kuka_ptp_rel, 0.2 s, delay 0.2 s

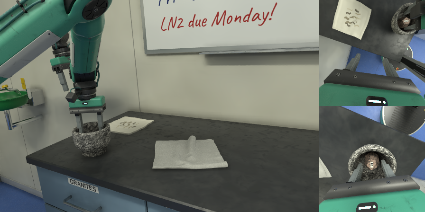R joints -41 136 32 123 111 -58 25, 474 -272 928, -1 0 -100, -50 87 1, 57. L joints 121 9 -111 84 -54 70 -15, 587 -74 1058, 2 -17 -98, -99 -17 1, 70. Torso joints 558. Camera -113 -935 1228, 81 52 -26, 52 -85 -8

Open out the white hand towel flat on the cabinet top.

R: PTP_REL {A1 0.72, A2 -2.59, A3 -1.14, A4 -4.56, A5 0.61, A6 -3.07, A7 -5.12}
L: PTP_REL {A1 -0.08, A2 -0.09, A3 -0.01, A4 -0.18, A5 0.01, A6 0.05, A7 -0.08}
